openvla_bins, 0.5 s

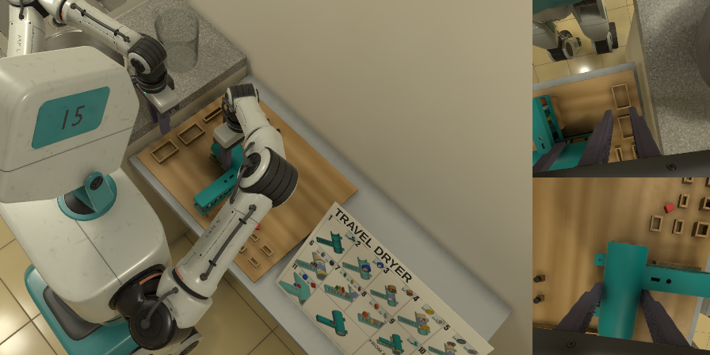R -76 -52 1376, -9 47 88, -73 57 -38, 65. L -265 -136 1316, -8 46 89, -63 -71 31, 28. Base. Camera 1279, 7 -46 -89

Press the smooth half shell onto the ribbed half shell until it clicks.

127 133 137 129 128 127 111 128 128 128 128 128 128 55 128 128 128
